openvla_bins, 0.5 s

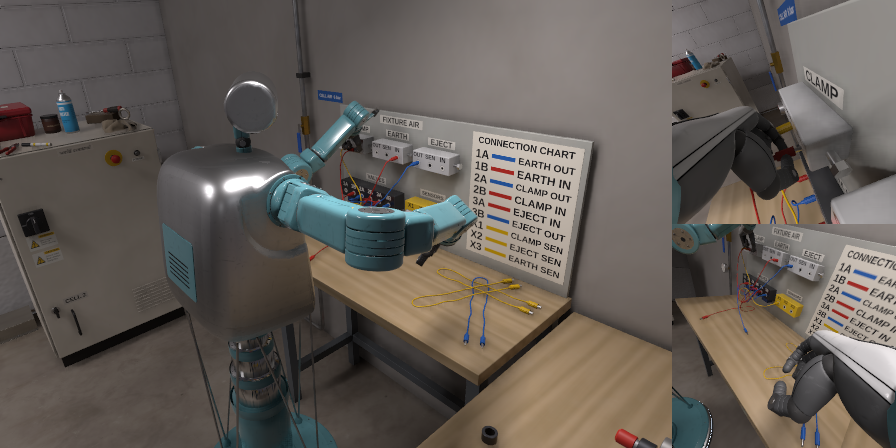R 208 87 1140, -33 77 55, 43 -39 81, 8, tips 17 30 106, 18 63 108, 7 44 74. L 68 -269 1755, 34 68 65, 72 26 -64, 1, tips 17 -34 106, 19 -54 107, 7 -45 64. Base. Camera 790, -6 -91 -41

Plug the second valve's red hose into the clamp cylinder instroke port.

128 128 128 128 128 128 21 128 128 128 128 128 128 128 128 128 134 126 131 128 128 128 0 128 127 127 128 129 128 128 128 127 128 128 128
